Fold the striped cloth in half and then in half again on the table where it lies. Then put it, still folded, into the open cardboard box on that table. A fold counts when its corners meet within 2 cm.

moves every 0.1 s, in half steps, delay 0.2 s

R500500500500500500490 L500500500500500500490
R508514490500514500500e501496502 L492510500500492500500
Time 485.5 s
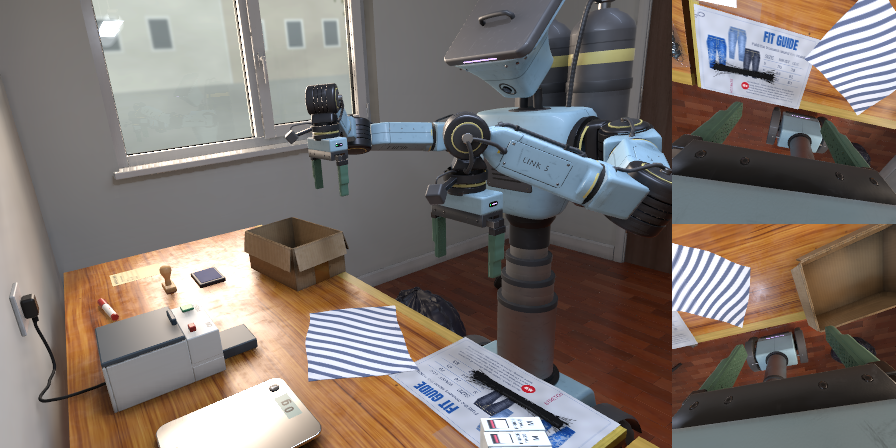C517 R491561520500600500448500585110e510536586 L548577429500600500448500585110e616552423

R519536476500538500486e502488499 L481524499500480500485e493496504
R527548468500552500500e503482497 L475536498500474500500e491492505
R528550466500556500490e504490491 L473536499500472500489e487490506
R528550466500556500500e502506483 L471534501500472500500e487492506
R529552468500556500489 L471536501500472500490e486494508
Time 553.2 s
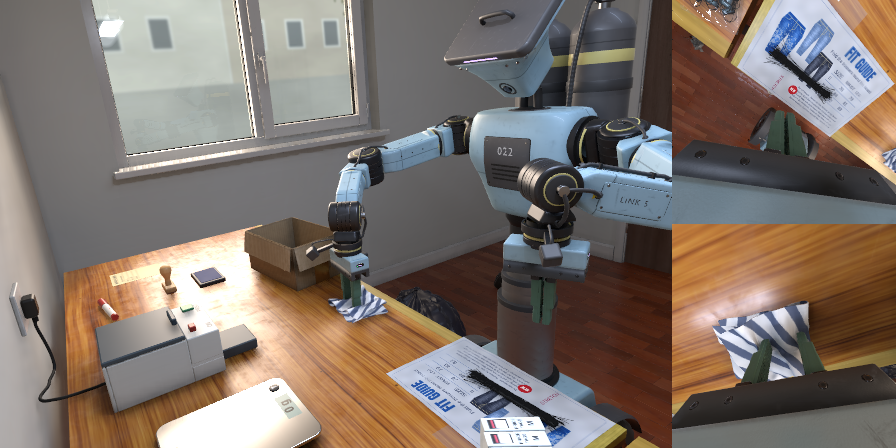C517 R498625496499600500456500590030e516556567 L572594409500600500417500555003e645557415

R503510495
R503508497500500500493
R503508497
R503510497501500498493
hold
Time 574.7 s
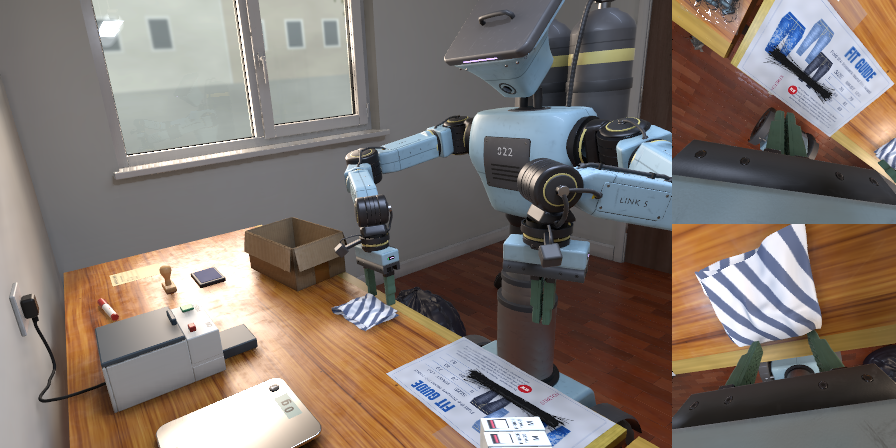C517 R515623494504600494448507585063e514557571 L572594409500600500417500555003e645557415

hold
R500500500
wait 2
R499504498501500502500
R499514498505500505500
R499516498508500506500
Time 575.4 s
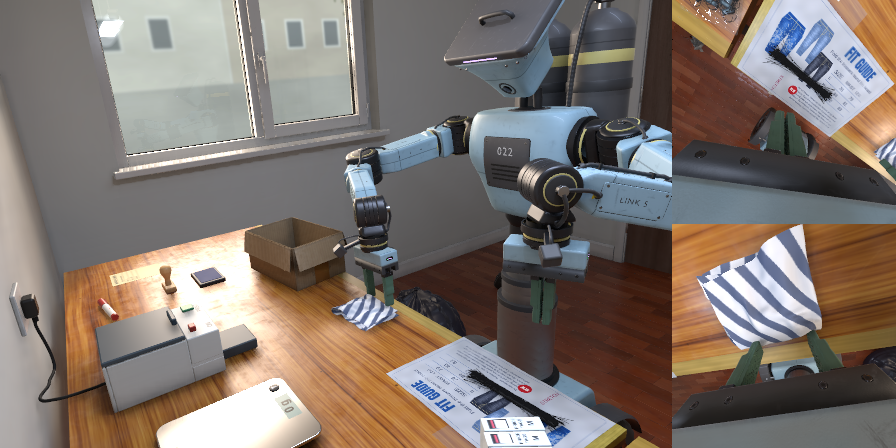C517 R515623493504600494448507585062e515557570 L572594409500600500417500555003e645557415

R499512498
R500510500
R500508500
R502506499500500500505
R501506498500502500500
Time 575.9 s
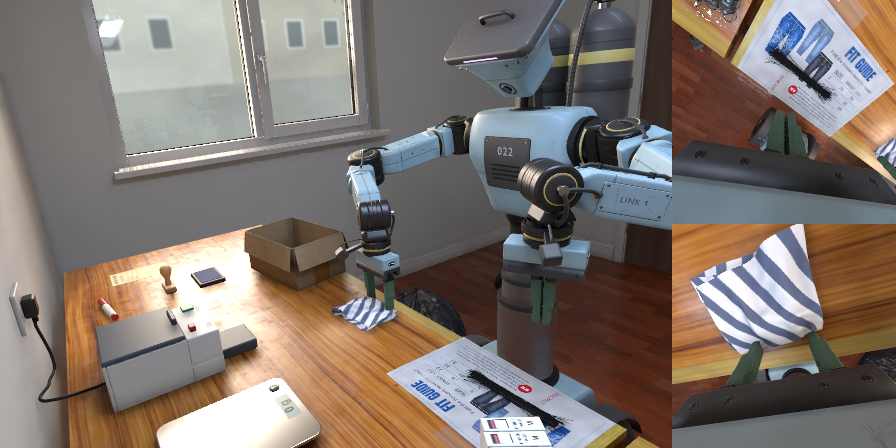C517 R515625493501600498448502586062e516557568 L572594409500600500417500555003e645557415

R503506495499504498510
R502506493499504498500
R502506493500504500515
R503506495500504500500
R501506498500504500506
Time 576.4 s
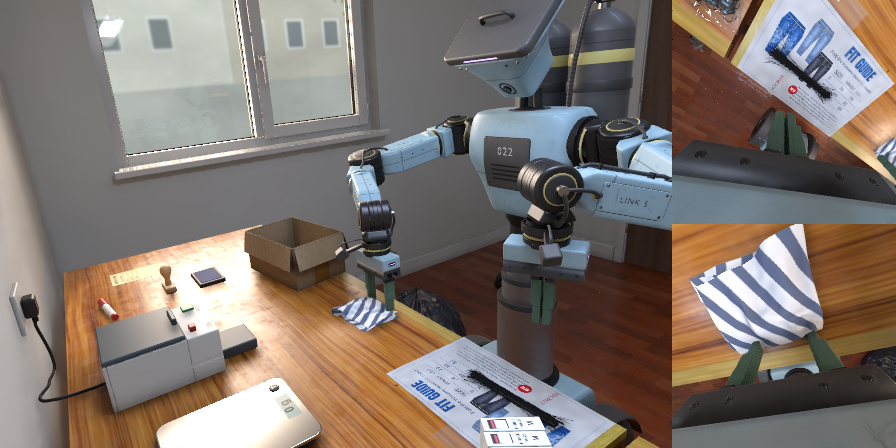C517 R515625492501600498450502587069e516557567 L572594409500600500417500555003e645557415

R503506495500504500500
R501506496501504498500
R501506498
hold
R502506499500500500500
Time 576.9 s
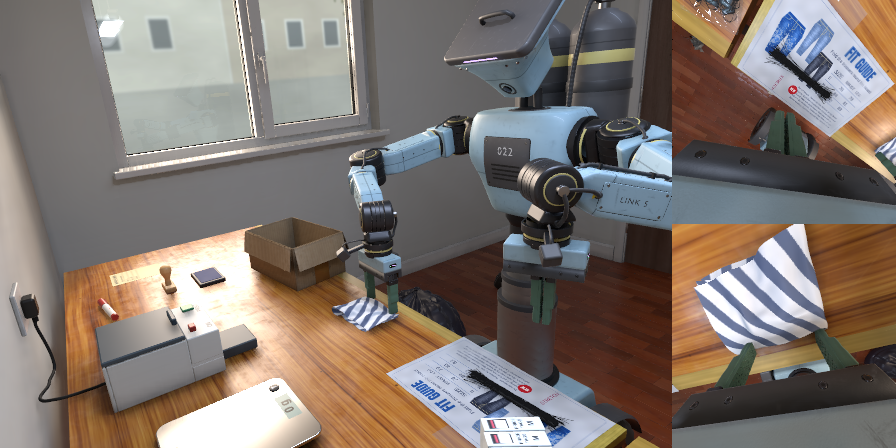C517 R515625490500600498453502588083e517557565 L572594409500600500417500555003e645557415

hold
hold
R501488502500498500500
R501476502500496500490
R493470498500496500500
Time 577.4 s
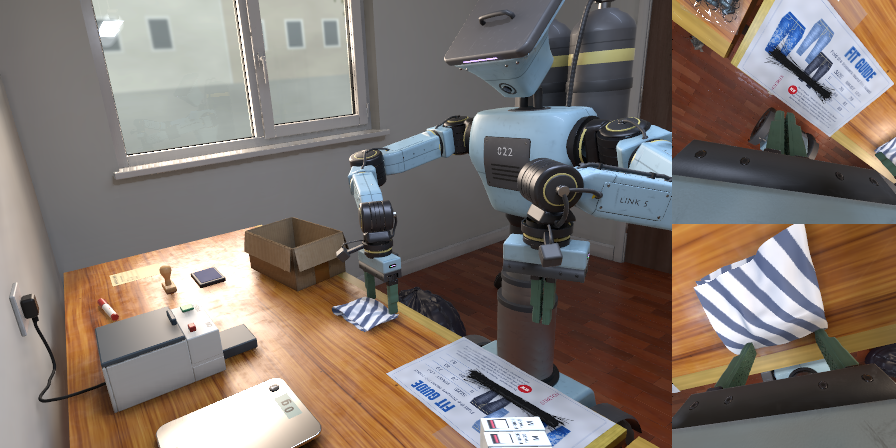C517 R515625490500600498454502589083e517557565 L572594409500600500417500555003e645557415

R482470496502496499480
R467474492502496499500
R458484491502494499483
R452496490
R454502490501496502500
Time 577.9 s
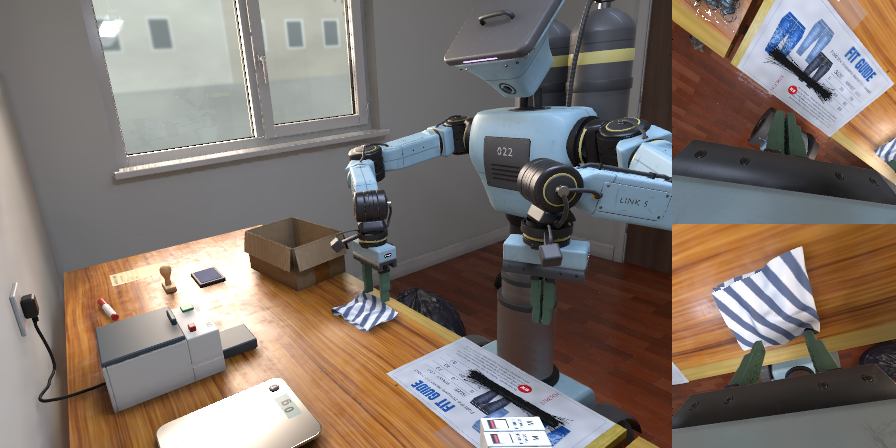C517 R512618490500600499450501587056e516554564 L572594409500600500417500555003e645557415

R471504493
hold
R498500501500500500500
hold
hold
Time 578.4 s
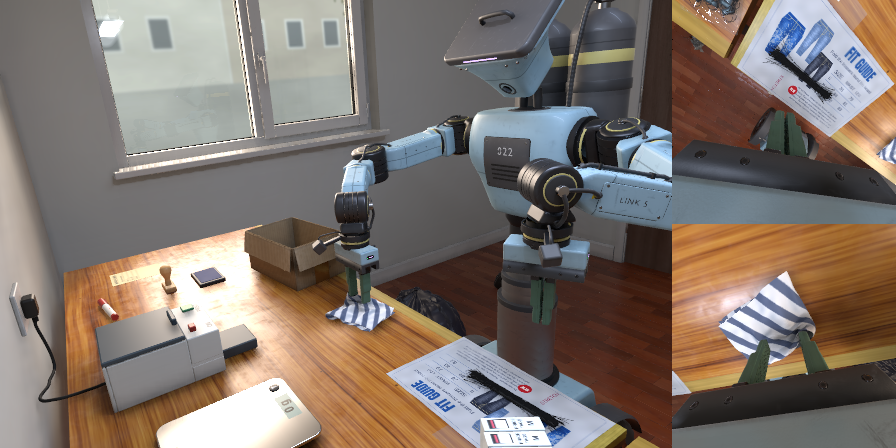C517 R503618488500600500448500585042e518553560 L572594409500600500417500555003e645557415

R508504508
R517508518
R521508523
R522504521
R522498521
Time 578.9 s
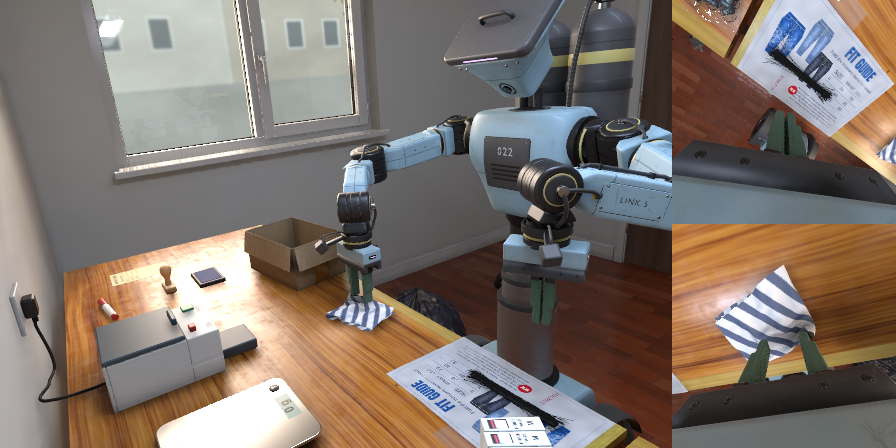C517 R504619490500600500448500585042e517554563 L572594408500600500417500555003e645557415

R520490521502496499500
R513472511502486499500
R506460500500478500500
R501472498500484500500
R500492500
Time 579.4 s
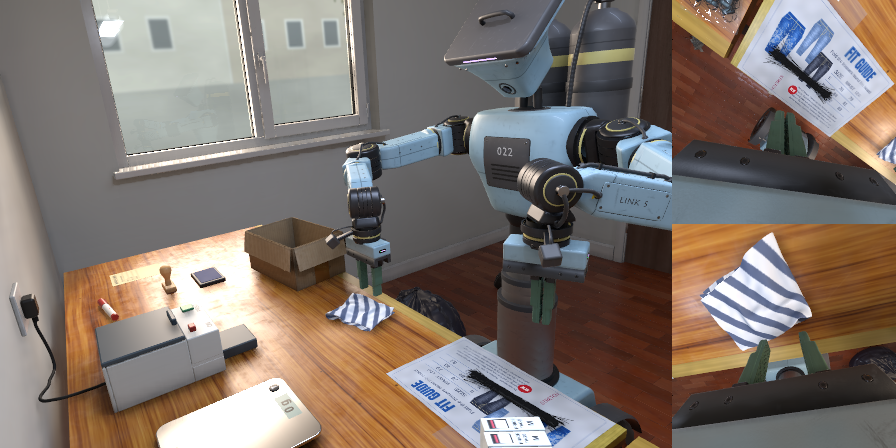C517 R510616495500600500444500583042e515552569 L572594409500600500417500555003e645557415

hold
hold
R479502485500488500500
R459506470500476500500
R454512467500474500500
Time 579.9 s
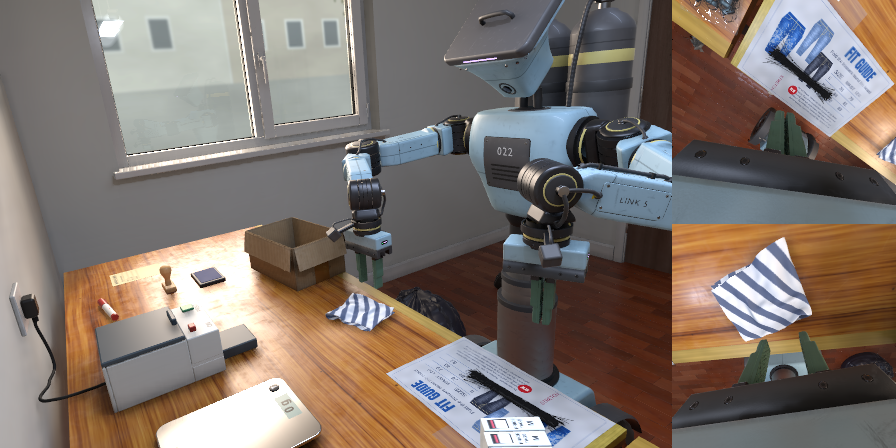C517 R510613494500600500438500579042e514550569 L572594409500600500417500555003e645557415

R459518470498478501500
R469528477498484501500
R479534483501490502500
R489524490
hold
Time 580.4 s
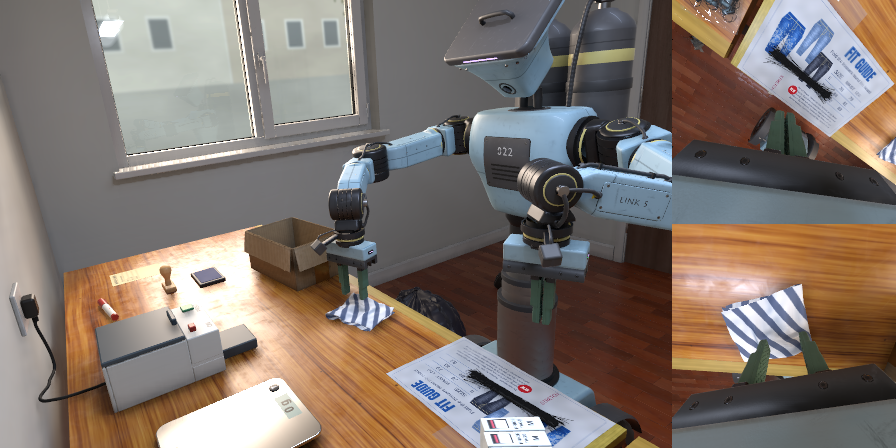C517 R499617487500600500424500565042e519553558 L572594409500600500417500555003e645557415

R498500501498500501500
hold
R500504500
R501524502
R499542502
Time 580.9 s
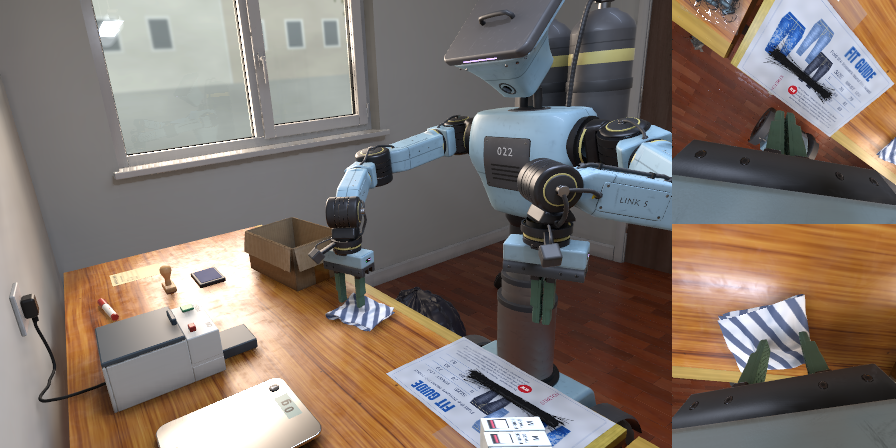C517 R498620486500600500422500563042e521554556 L572594409500600500417500555003e645557415

R498534501500502500500
R500516500
hold
R501512502499500498494
R502510499
